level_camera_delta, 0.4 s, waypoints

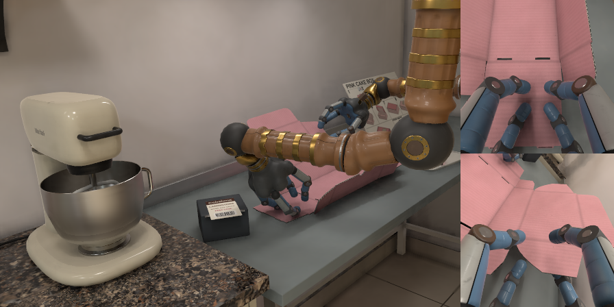R 314 363 1433, -82 47 -34, -42 -7 90, 61, tips 0 -40 179, 40 0 179, -1 41 179, -40 0 179. L 142 460 1081, 52 77 37, 85 -45 -26, 38, tips 0 29 179, 29 0 179, 0 -28 178, -29 1 178. Base. Camera 1351, -2 27 96, 100 8 0

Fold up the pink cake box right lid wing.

R516489476519481510497t500500500i500500500m501497499r500500500 L500509499500499500518t500500500i499500500m488481505r485485505 B500500500
